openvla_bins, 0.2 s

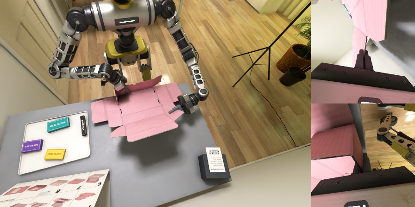R -177 -86 896, 39 39 83, -32 -79 52, 3. L 86 51 763, -86 50 -14, 46 85 25, 2. Base. Camera 801, 6 -48 -87

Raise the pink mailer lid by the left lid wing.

129 135 133 124 126 129 0 127 122 129 99 131 129 0 128 128 128
